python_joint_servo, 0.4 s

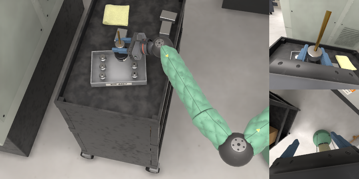R joints 92 19 -68 107 -82 111 -90, 635 91 975, 0 0 -100, 0 -100 0, 110. L joints 104 98 -105 106 17 -51 -102, 690 893 887, 72 64 -27, 67 -74 0, 40. Torso joints 578. Camera -128 1246 2143, 42 -21 -88, -53 -85 -4
right.servo_j([1.606, 0.323, -1.192, 1.870, -1.424, 1.929, -1.563])
right.gripper.move(0.110)
left.servo_j([1.819, 1.714, -1.831, 1.844, 0.300, -0.895, -1.780])
left.gripper.move(0.040)
torso.move(0.578)

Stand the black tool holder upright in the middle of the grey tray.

right.servo_j([1.605, 0.324, -1.192, 1.871, -1.423, 1.929, -1.563])
left.servo_j([1.803, 1.694, -1.835, 1.795, 0.294, -0.862, -1.768])
left.gripper.move(0.030)
